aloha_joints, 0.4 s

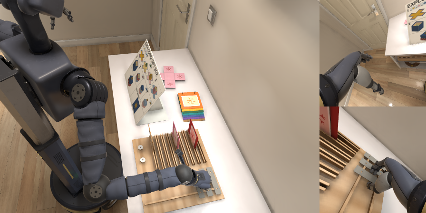R joints -46 38 55 97 56 -53 1, 242 -678 34, 1 0 -100, 82 -57 1, 31, tips 15 24 124, 24 70 125, 7 70 125, -10 40 66, -21 39 60. L joints 61 124 -41 142 101 -58 30, 317 374 342, 0 0 -100, -100 0 0, 96, tips 15 12 123, 21 -106 124, 4 -106 125, -13 -107 122, -28 -104 102. Torso joints 720. Base. Camera -168 -729 1002, 50 38 -78, 66 -75 6
[1.058, 2.169, -0.710, 2.479, 1.769, -1.020, 0.523, 1.00, 0.015, 0.012, 0.123, 0.021, -0.106, 0.124, 0.004, -0.106, 0.125, -0.013, -0.107, 0.122, -0.028, -0.104, 0.102, -0.800, 0.666, 0.953, 1.692, 0.977, -0.921, 0.016, 0.33, 0.015, 0.024, 0.124, 0.024, 0.070, 0.125, 0.007, 0.070, 0.125, -0.010, 0.040, 0.066, -0.021, 0.039, 0.060, 0.720, 0.000, 0.000, 0.000]

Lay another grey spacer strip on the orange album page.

[1.058, 2.169, -0.710, 2.479, 1.770, -1.020, 0.523, 1.00, 0.015, 0.012, 0.123, 0.021, -0.106, 0.124, 0.004, -0.106, 0.125, -0.013, -0.107, 0.122, -0.028, -0.104, 0.102, -0.795, 0.671, 0.948, 1.676, 0.982, -0.914, 0.007, 0.32, 0.015, 0.024, 0.124, 0.024, 0.070, 0.125, 0.007, 0.070, 0.125, -0.010, 0.040, 0.066, -0.021, 0.039, 0.060, 0.720, 0.000, 0.000, 0.000]
